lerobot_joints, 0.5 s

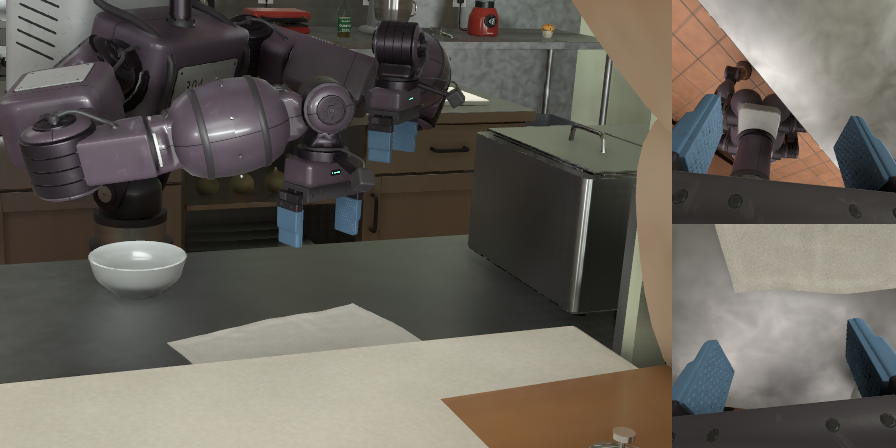R joints 59 73 -30 104 -96 103 -119, 616 -367 121, -1 0 -100, -36 -93 0, 94. L joints 89 27 -46 97 78 -115 82, 586 -36 174, 0 0 -100, 0 -100 0, 94. Torso joints 187. Camera 1205 -1597 521, -40 87 -28, 90 43 4
{"right_j1.pos": 58.7, "right_j2.pos": 73.2, "right_j3.pos": -29.8, "right_j4.pos": 103.9, "right_j5.pos": -96.2, "right_j6.pos": 103.2, "right_j7.pos": -119.3, "right_grip.pos": 100, "left_j1.pos": 88.6, "left_j2.pos": 26.6, "left_j3.pos": -45.9, "left_j4.pos": 97.3, "left_j5.pos": 78.1, "left_j6.pos": -115.3, "left_j7.pos": 82.0, "left_grip.pos": 100, "t1.pos": 186.9}

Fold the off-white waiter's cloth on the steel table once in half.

{"right_j1.pos": 65.8, "right_j2.pos": 63.9, "right_j3.pos": -39.2, "right_j4.pos": 86.9, "right_j5.pos": -102.9, "right_j6.pos": 98.6, "right_j7.pos": -121.4, "right_grip.pos": 57, "left_j1.pos": 88.6, "left_j2.pos": 26.6, "left_j3.pos": -45.9, "left_j4.pos": 97.4, "left_j5.pos": 78.1, "left_j6.pos": -115.3, "left_j7.pos": 82.1, "left_grip.pos": 100, "t1.pos": 186.7}
